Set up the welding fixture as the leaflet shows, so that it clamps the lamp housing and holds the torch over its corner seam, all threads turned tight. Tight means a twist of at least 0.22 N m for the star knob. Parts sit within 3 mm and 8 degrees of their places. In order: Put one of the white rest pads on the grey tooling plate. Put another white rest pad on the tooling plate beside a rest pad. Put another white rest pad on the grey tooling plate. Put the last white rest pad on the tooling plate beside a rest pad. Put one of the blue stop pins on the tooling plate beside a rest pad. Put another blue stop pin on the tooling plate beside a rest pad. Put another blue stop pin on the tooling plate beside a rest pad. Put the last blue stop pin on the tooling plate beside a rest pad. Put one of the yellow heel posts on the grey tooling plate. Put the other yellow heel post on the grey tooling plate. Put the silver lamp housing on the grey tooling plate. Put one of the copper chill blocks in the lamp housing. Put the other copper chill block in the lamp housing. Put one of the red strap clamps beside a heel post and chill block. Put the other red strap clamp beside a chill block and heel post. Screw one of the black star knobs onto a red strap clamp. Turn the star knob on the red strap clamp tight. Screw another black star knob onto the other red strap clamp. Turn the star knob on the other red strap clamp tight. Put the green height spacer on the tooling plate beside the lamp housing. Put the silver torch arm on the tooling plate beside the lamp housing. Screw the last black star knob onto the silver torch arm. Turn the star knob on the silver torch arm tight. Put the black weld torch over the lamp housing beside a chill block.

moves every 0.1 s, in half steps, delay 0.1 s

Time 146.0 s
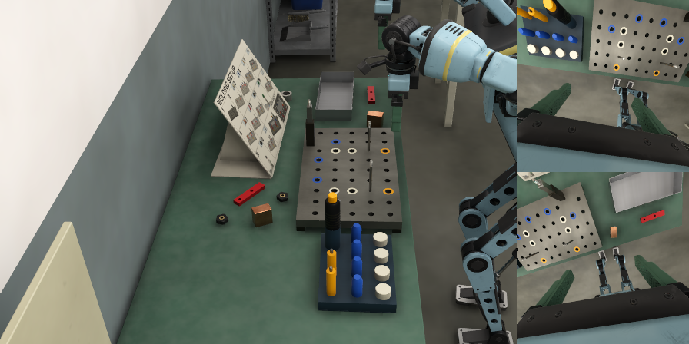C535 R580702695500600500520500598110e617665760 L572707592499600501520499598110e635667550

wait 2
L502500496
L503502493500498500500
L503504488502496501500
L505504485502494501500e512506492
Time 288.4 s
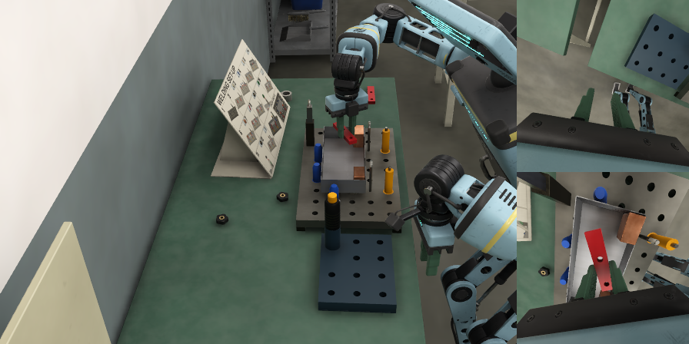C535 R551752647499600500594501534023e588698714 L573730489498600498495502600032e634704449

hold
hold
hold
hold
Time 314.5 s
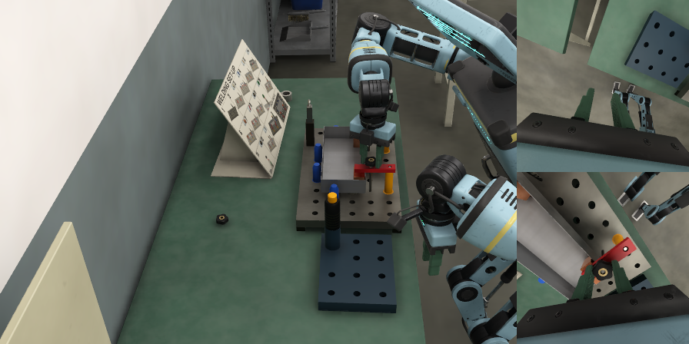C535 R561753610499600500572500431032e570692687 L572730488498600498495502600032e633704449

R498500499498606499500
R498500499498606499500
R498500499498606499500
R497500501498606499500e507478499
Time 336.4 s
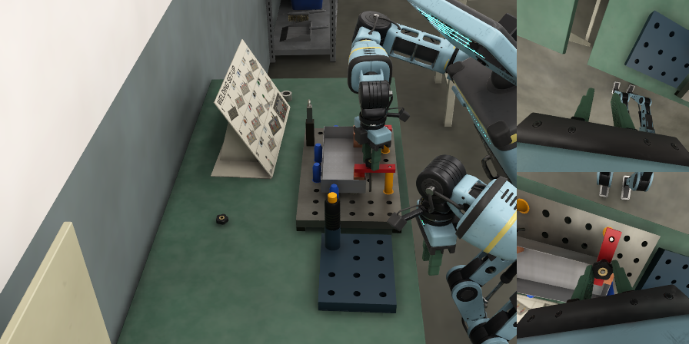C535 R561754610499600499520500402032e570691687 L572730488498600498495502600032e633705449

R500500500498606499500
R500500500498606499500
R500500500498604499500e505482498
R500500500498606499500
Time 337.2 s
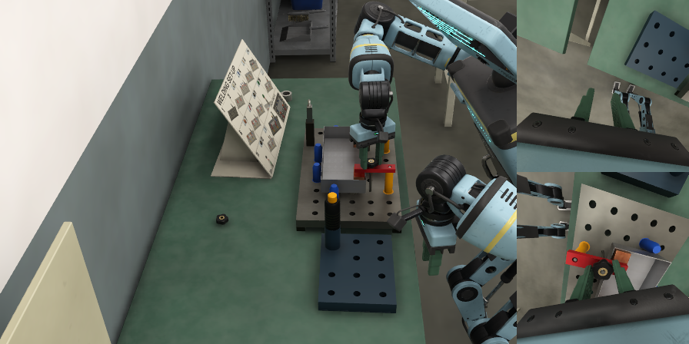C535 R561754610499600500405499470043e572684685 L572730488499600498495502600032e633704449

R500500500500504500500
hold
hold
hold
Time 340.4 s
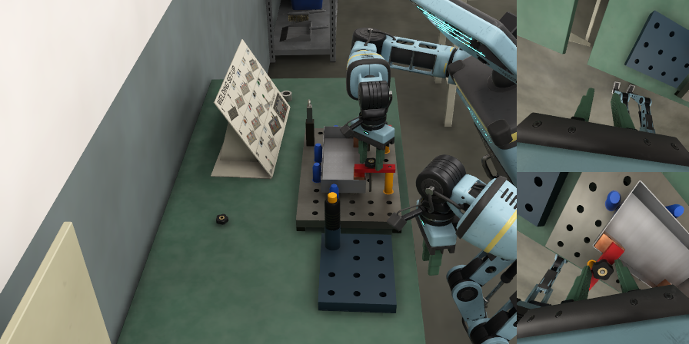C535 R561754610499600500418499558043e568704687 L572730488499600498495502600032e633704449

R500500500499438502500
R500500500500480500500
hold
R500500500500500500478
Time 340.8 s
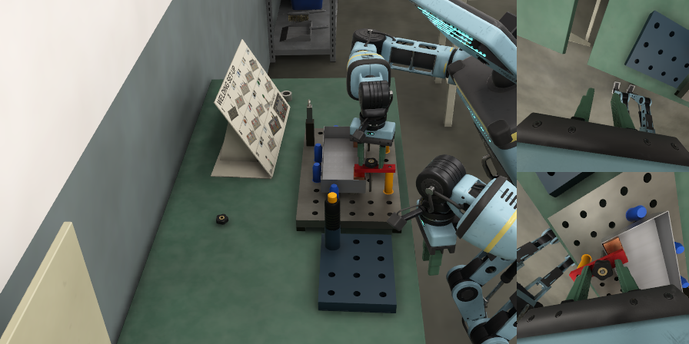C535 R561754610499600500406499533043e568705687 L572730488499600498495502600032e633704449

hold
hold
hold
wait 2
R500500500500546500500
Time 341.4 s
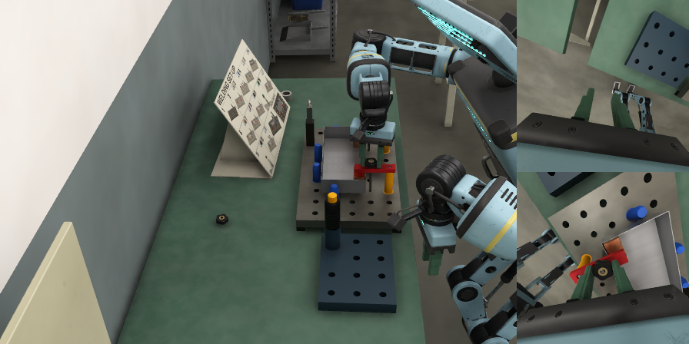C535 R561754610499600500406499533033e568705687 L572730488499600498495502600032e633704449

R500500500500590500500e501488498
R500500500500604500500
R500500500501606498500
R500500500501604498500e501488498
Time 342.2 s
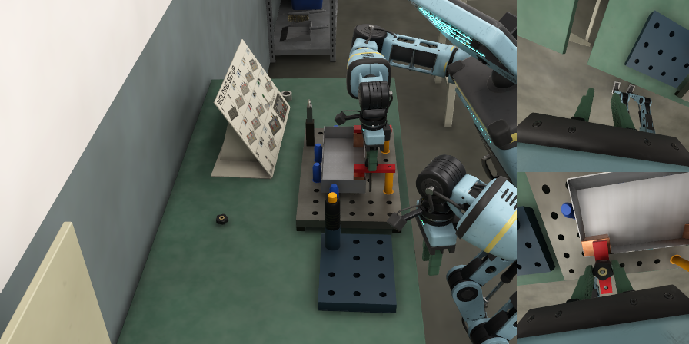C535 R561754610499600500521500598033e568700687 L572730488499600498495502600032e633704449

R499500502500606500500
R499500502500606500500e503488503
R499500502500606500500
R499500502500606500500
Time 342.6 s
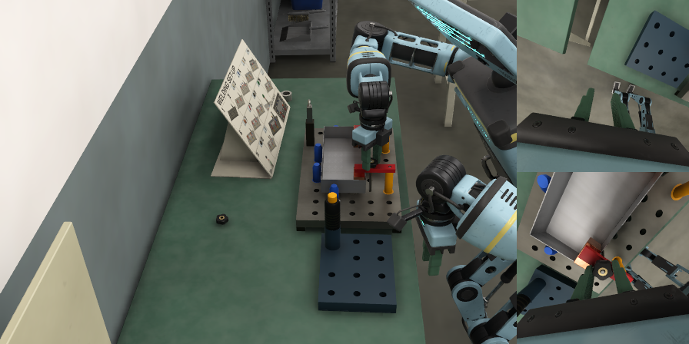C535 R561754610500600500585500553033e569698687 L572730488499600498495502600032e633704449

R499500502500606500500e503486503
R499500502498606499500
R499500502498604499500
R499500502501604498500e504486502
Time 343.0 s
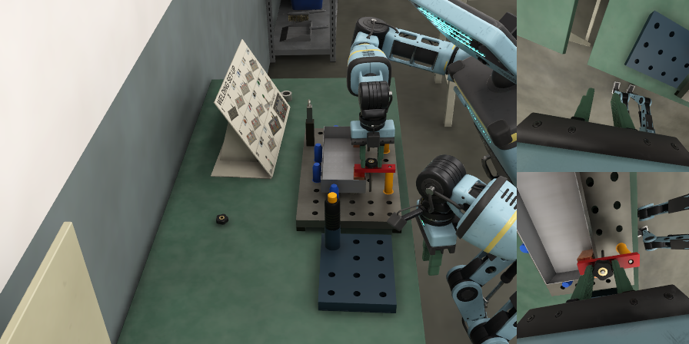C535 R561754610499600499597500475033e569696687 L572730488498600498495502600032e633704449

R499500502501606498500
R499500502501606498500
R499500502499606497500e504484500
R500500500498606499500
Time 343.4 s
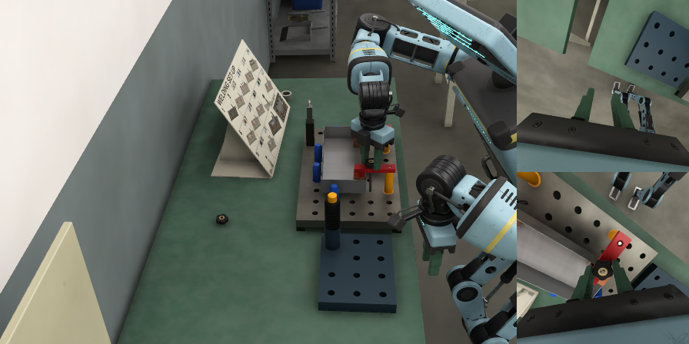C535 R561754610499600499549500413033e570692687 L572730488498600498495502600032e633704449

R500500500500606500500
R500500500498606499500e505482498
R500500500498602499500
R500500500500468500500
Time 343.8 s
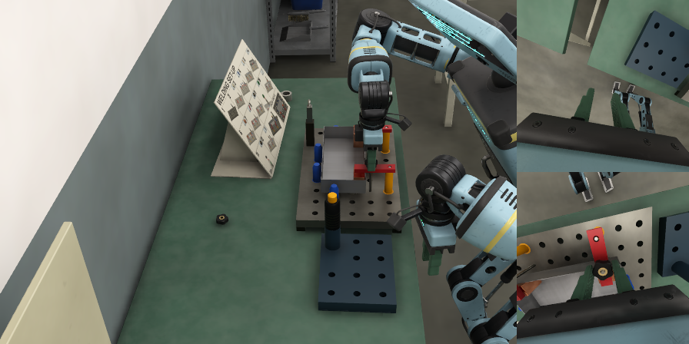C535 R561754610499600499472499404033e571688686 L572730488499600498495502600032e633705449

hold
hold
hold
hold
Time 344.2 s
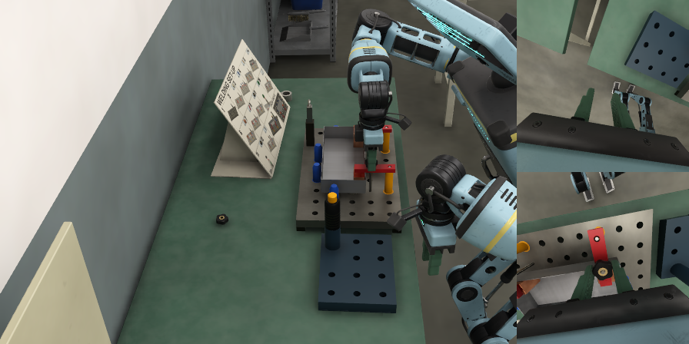C535 R561754610499600499495499400032e570690687 L572730488499600498495502600032e633705449

R500500500500514500500
R500500500500528500500
R500500500500534500500
R500500500500534500500
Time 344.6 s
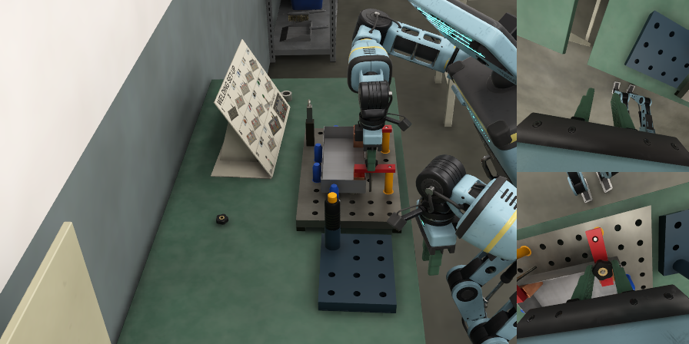C535 R561754610499600499483499401032e570690686 L572730488499600498495502600032e633705449

R500500500500524500500
hold
hold
R499500502500504500510
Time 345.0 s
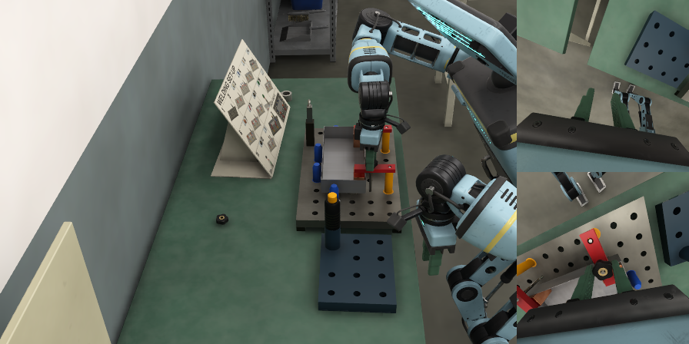C535 R561754610499600500472499404032e570690686 L572730488499600498495502600032e633705449

R499496502500504500508
R499480502
R500464500
R489460500500494500500
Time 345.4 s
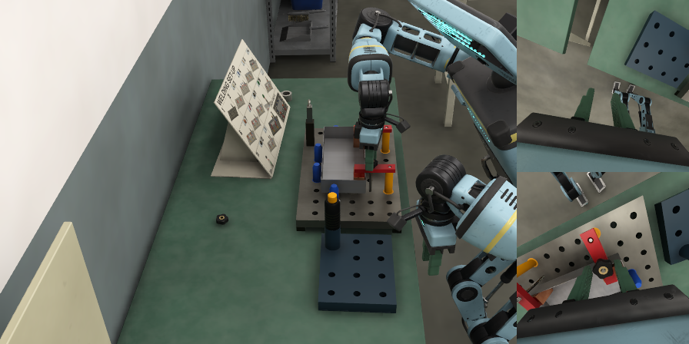C535 R561751611499600500470500405040e571688687 L572730488499600498495502600032e633705449

R472468499500486500500
R450488500500478500500
R435508499500468500500
R428520501500464500500e488518484
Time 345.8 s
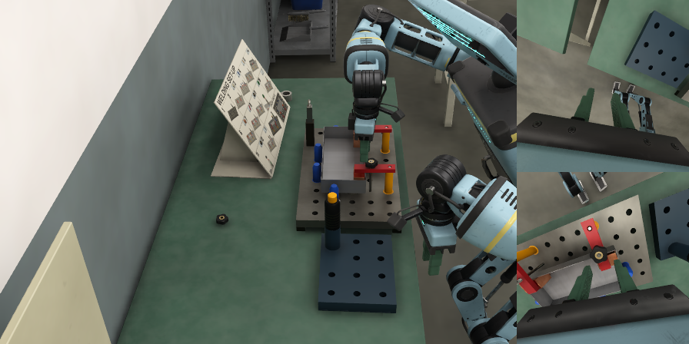C535 R553747610499600500483500402040e570689685 L572730488498600498495502600032e633705449

R428524501500464500513
R430528500499464502500
R433530499499466502500
R445524500500474500500
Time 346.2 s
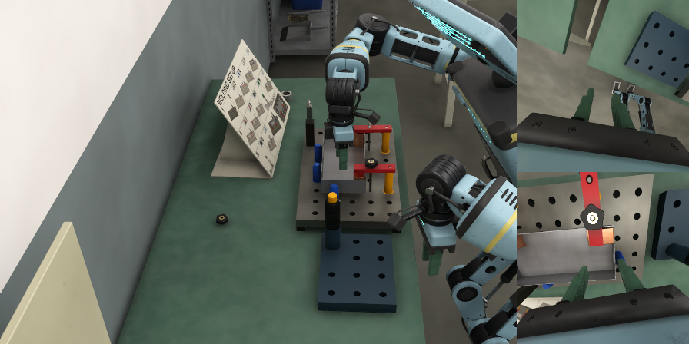C535 R537752610500600499510499401053e567694681 L572730488499600498495502600032e633705449

R463516499500482500500
R483508499
R496502500501498503500
hold
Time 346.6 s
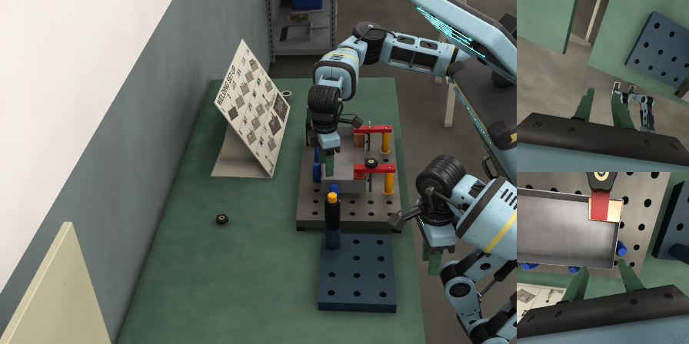C535 R530755610500600500522499402053e566696679 L572730488499600498495502600032e633705449

hold
B501500500
B507496505
B519490512
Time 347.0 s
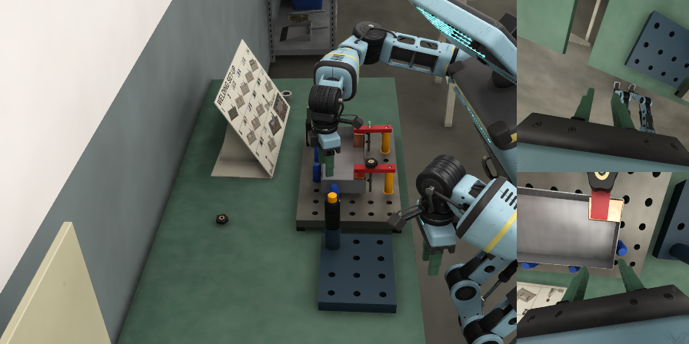C535 R530755610499600500522500402053e564696679 L572730488498600498495502600032e633705449

B532484520
B543479527
B550475531
B551474532
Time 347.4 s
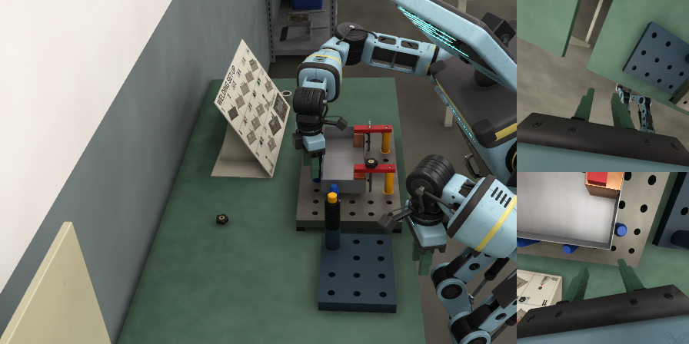C535 R517755608499600500527500404053e548696678 L565730489498600498490502599032e628705453

B549476531
B544478528
B535483522
B523489515
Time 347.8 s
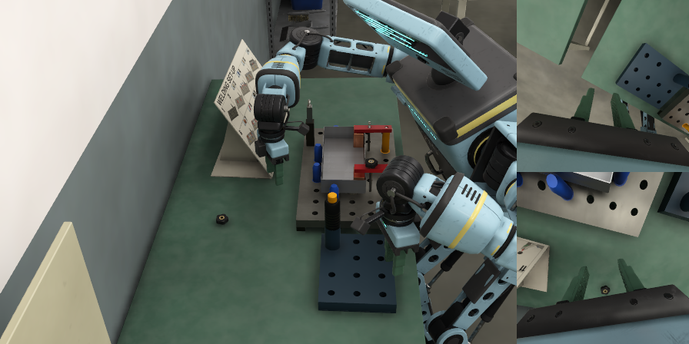C535 R491755603500600500537500407053e513696675 L551730489499600498480502598032e617705460

B510495507
hold
hold
hold
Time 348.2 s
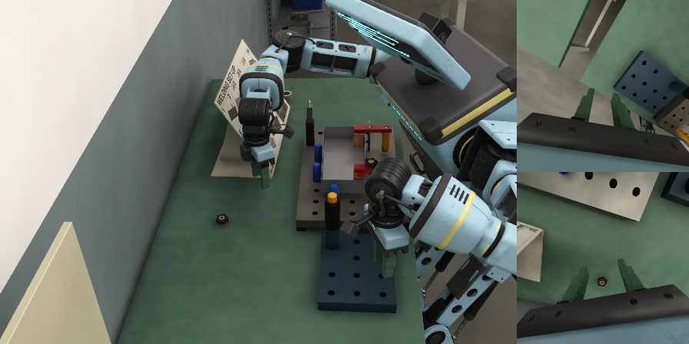C535 R487755601499600500539500408053e510696675 L549730489499600498478502597032e617704460

hold
hold
hold
hold
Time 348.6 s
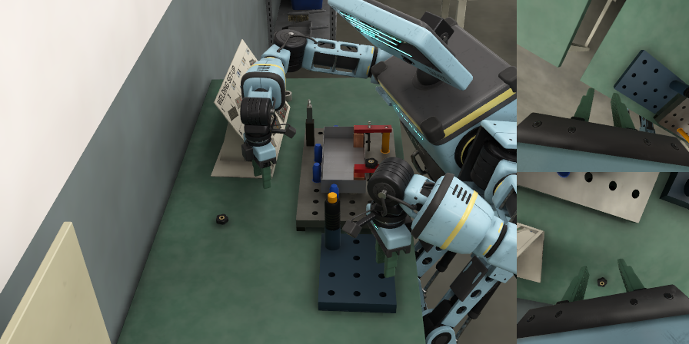C535 R487755601499600500539500408053e510696675 L549730489499600498478502597032e617705460

R490506498500490500500
R477512497500478500500
R465518495500464500500
R452524494500454500500
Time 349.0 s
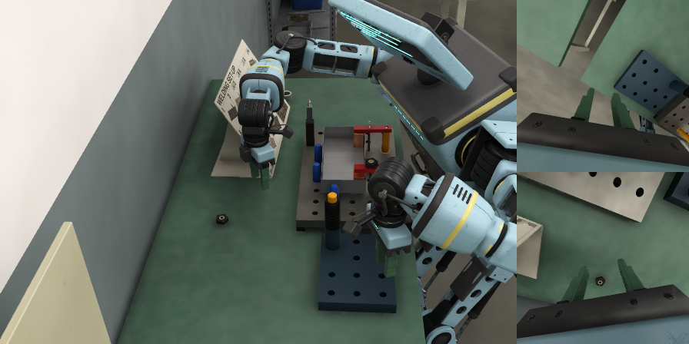C535 R483757601499600500549500413053e509698673 L549730489499600498478502597032e616704460

R444530493500444500500
R438532492500438500500
R436532491500436500500
R436532491499436502500
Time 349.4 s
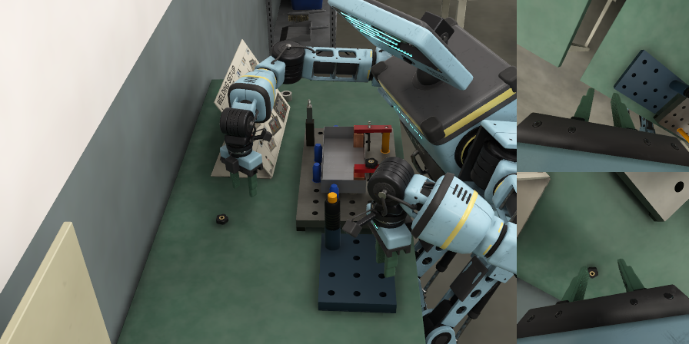C535 R471763599500600500581500442053e508705665 L549730489499600498478502597032e616704460

R441530491499442502500
R447526492499448502500
R459520493499460502500
R473514497499472502500
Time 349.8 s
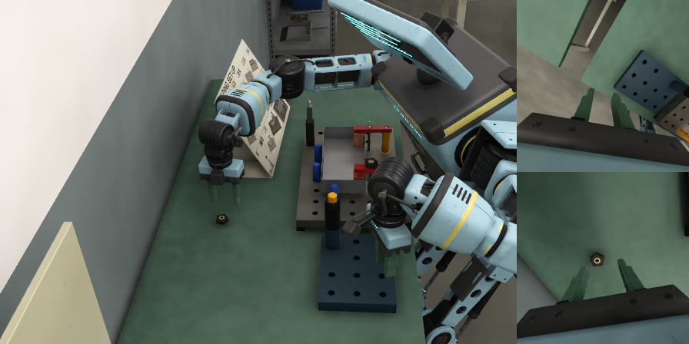C535 R459769597500600500597500476053e508709657 L549730489499600498478502597032e616704460

R486506498500484500500
hold
hold
hold
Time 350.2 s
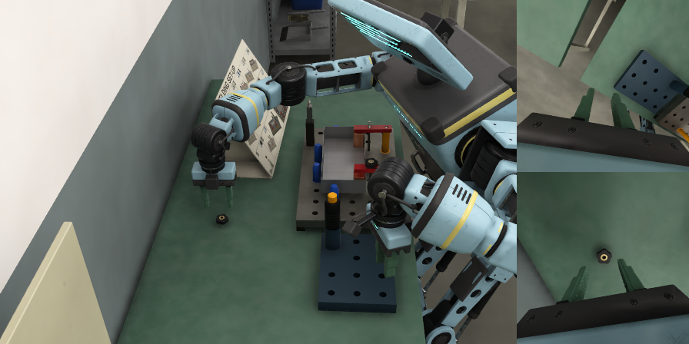C535 R456771597500600500599500490053e508711653 L549730489499600498478502597032e616704460

R500514500
R502530501499502502500
R504546500
R502554501
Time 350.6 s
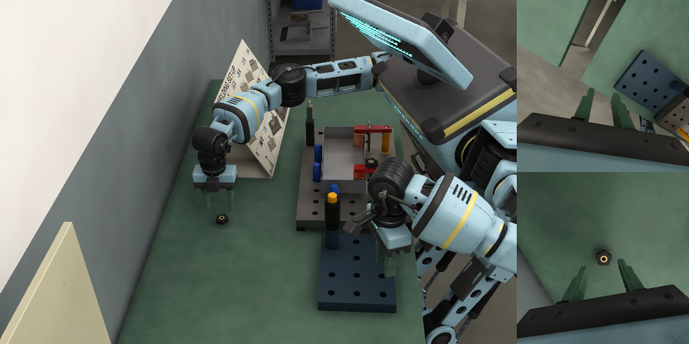C535 R456775597500600499599500489053e508714654 L549730489499600498478502597032e616704460

R503550499
R500536500
R500520500
R500510500
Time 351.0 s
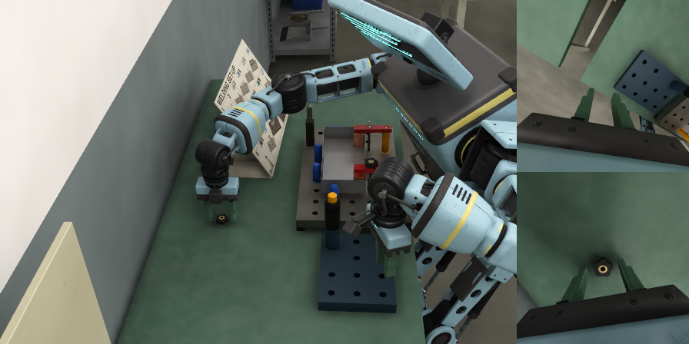C535 R456785597500600499599500489053e509718653 L549730489499600498478502597032e616705460

hold
hold
R500500500500500500468
hold
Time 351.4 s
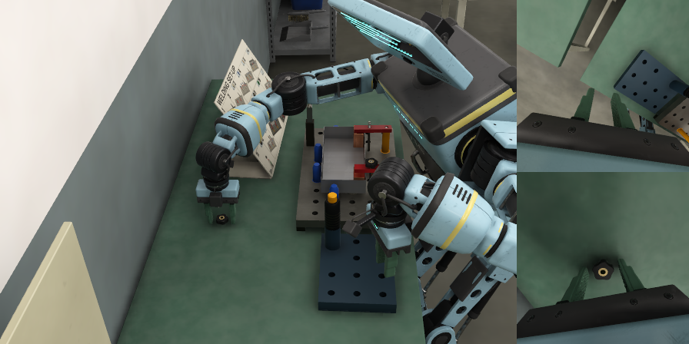C535 R456786597500600499599500489053e509719653 L549730489499600498478502597032e616704460

hold
hold
R500496500
R500478500
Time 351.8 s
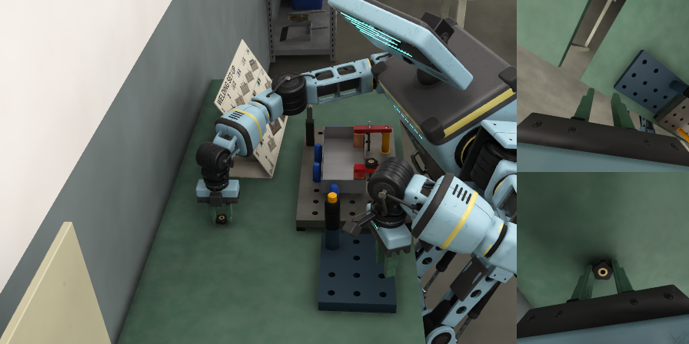C535 R456786597500600499599500489032e509719653 L549730489499600498478502597032e616705460

R500456500
R500430500
R504412500500498500500
R528412495500488500500
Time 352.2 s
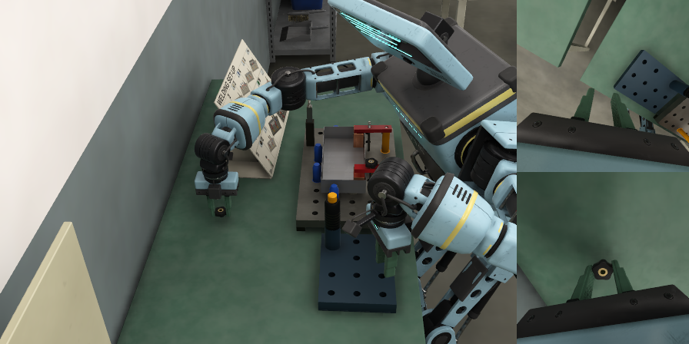C535 R456774597499600499599501489032e508711655 L549730489499600498478502597032e616704460

R553426493500476500500e499448537
R571444492501468498500
R581460490501464498500
R584470487501462498500
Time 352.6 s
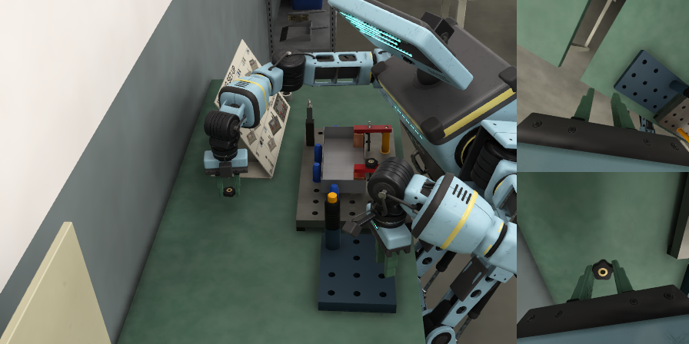C535 R469759595499600499600501508032e508702663 L549730489499600498478502597032e617704460

R584476487501462498500
R584480487501462498500
R586484488499462497500
R584486487498462499500
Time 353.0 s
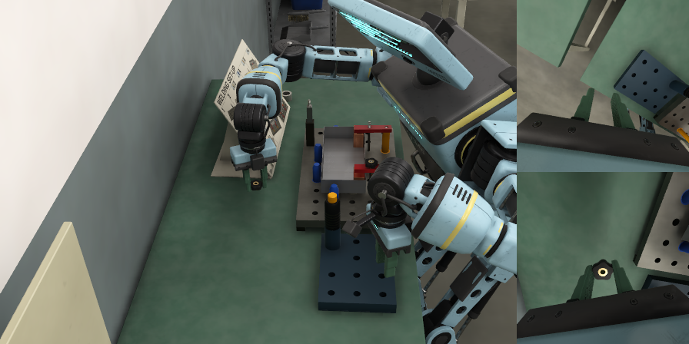C535 R487754593499600500593501537032e509699668 L549730489499600498478502597032e617704460

R583488486500462500500
R584490487501462498500
R584490487501464498500e502486490
R584490487500462500500e503484488
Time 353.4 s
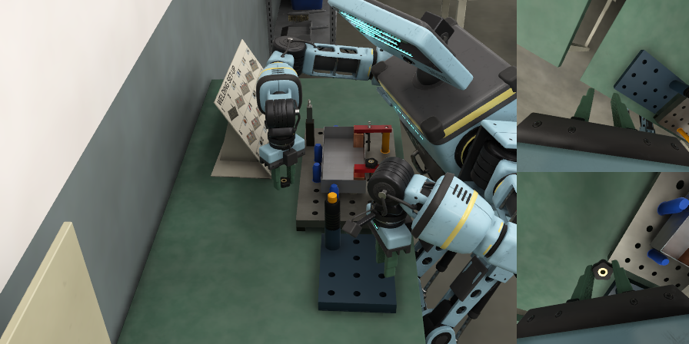C535 R506751590499600499579501562032e509697667 L549730489499600498478502597032e616705460

R584492489500462500500
R579494489501464498500
R575496490501466498500
R561496490500472500500
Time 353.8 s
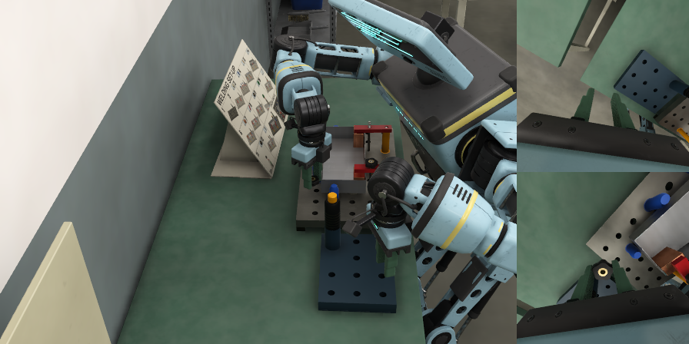C535 R524750587499600499558501581032e509695663 L549730489499600498478502597032e617704460

R544498494500482500500
R521500496499492497500
hold
R500500500500500500500
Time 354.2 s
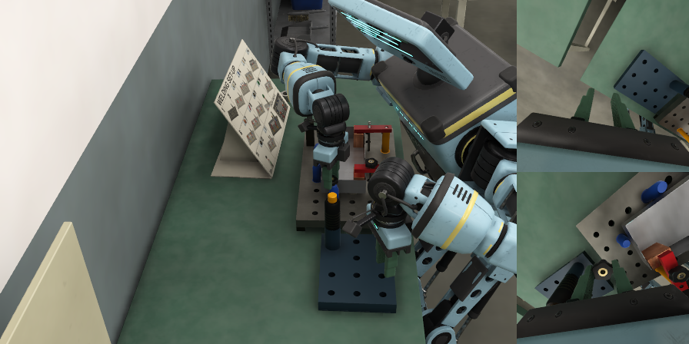C535 R532749586500600499548501588032e509695661 L549730489499600498478502597032e617704460

hold
hold
B499498500
B497495500
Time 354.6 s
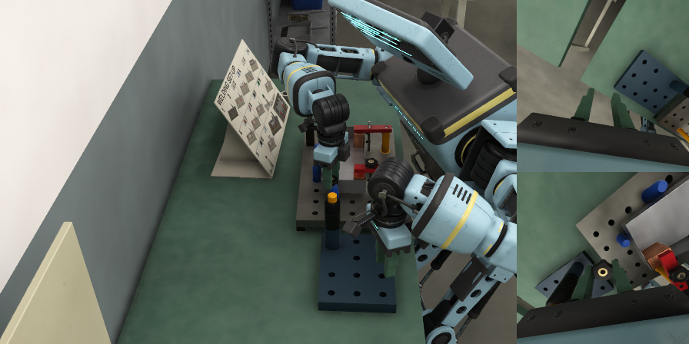C535 R532749586499600499548501588032e510695661 L549730489499600498478502597032e617704461

B496492500
B495488500
B493485500
B492481500
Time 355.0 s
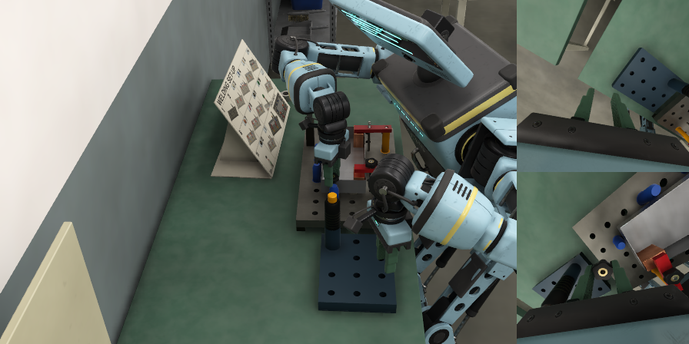C535 R533749590499600499548501588032e511695666 L550730493499600498478501597032e618704466

B490478500
B489475499
B488473499
B487471500
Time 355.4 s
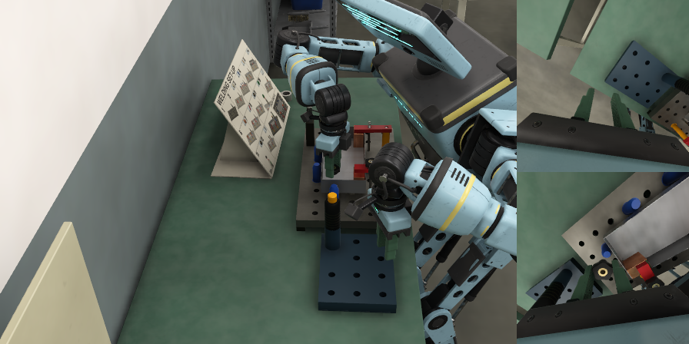C535 R535749602499600499548501587032e513695678 L552730504499600498478502598032e619704478

R499500502 B486469500
B485467500
B484465500
B484464500
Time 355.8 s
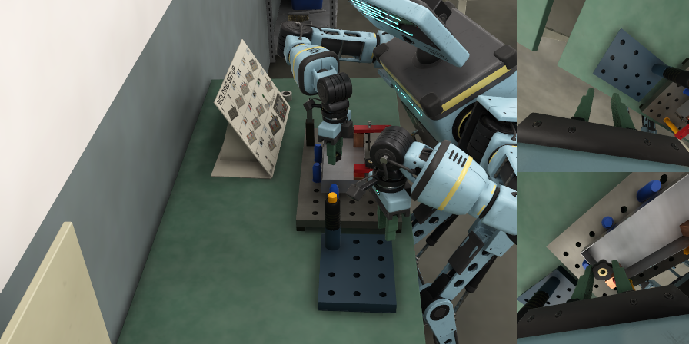C535 R537749617499600499548501587032e516695694 L555730519499600498478502598032e623704493

B484463499
B483462499
B483462500
B483462500
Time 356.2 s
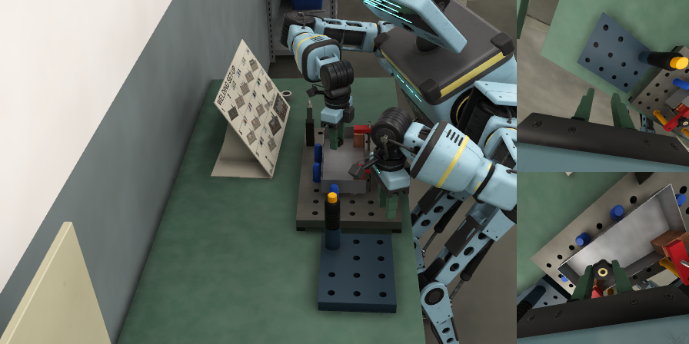C535 R540749633499600499549501587032e518695707 L557730535499600498478502598032e625704507

B483462500
B484463500
B484464500
B484465499
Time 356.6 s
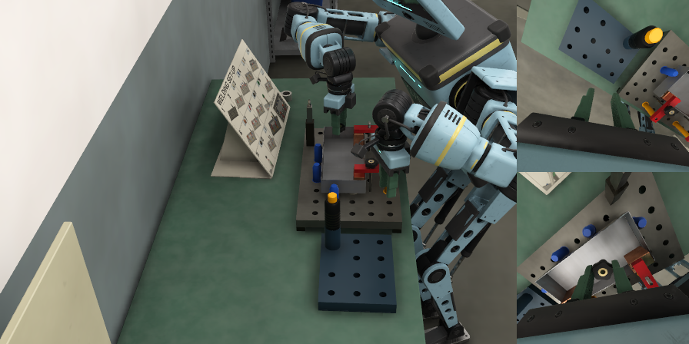C535 R544749653499600499549501587032e522695730 L561730556499600498478502598032e629704529

B485467499
B486469500
B487471500
B488473500
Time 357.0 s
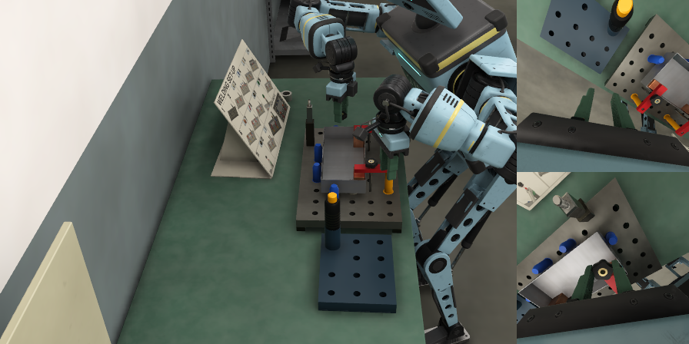C535 R547749669499600499549501587032e525695745 L564730571499600498478502598032e631704544

B490476500
B491479500
B492482500
B493485500
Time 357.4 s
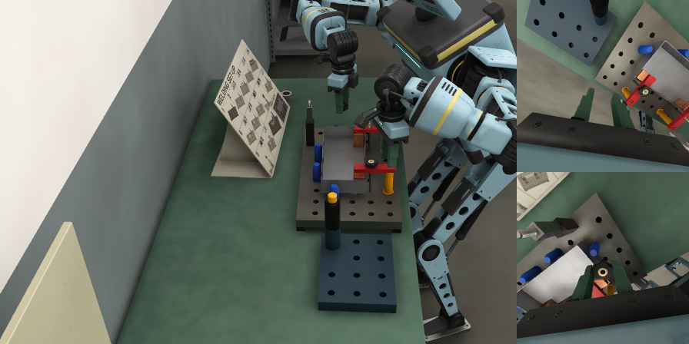C535 R549749680499600499549501587032e527695755 L566730582499600498478502598032e633704555

B494488500
B496492500
B498495500
hold
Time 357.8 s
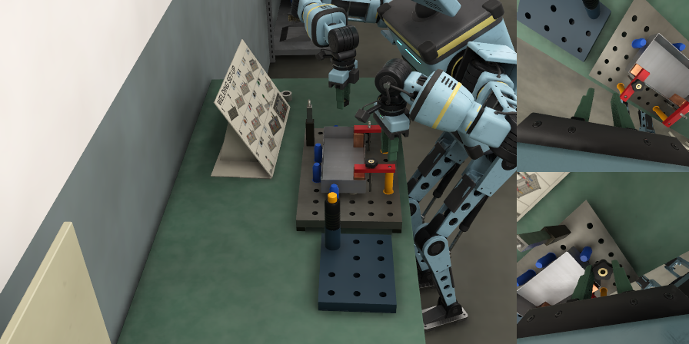C535 R550749685499600499549501587032e528695759 L567730587499600498478502598032e634704558

hold
hold
hold
hold
